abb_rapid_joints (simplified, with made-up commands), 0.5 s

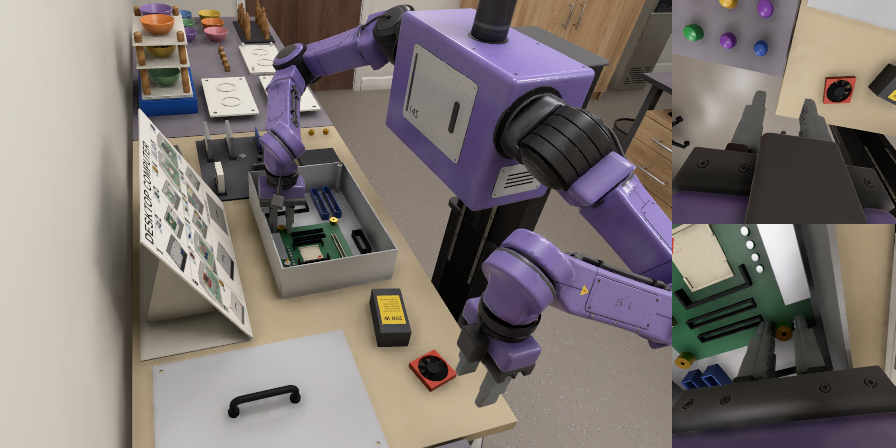R joints 50 49 102 121 -88 -106 -152, 371 -140 30, 0 0 -100, 97 -23 0, 24. L joints 138 130 51 140 -51 -146 71, 280 420 170, 0 0 -100, -7 -100 0, 40. Torso joints 786. Base. Camera 652 685 740, -35 -70 -62, -92 39 8
T_ROB_R: MoveAbsJ [49.6,48.7,102.5,121.3,-87.9,-106.5,-152.4], v10, fine, tool0;
T_ROB_R: g_MoveTo 23.6;
T_ROB_L: MoveAbsJ [137.6,130.1,50.6,139.9,-50.6,-145.5,70.8], v10, fine, tool0;
T_ROB_L: g_MoveTo 39.8;
Set_torso [786.0];
Set_base [0.0,0.0,0.0];

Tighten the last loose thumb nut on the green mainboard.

T_ROB_R: MoveAbsJ [50.1,48.7,102.0,121.2,-87.8,-106.1,-141.5], v10, fine, tool0;
T_ROB_R: g_MoveTo 0.0;
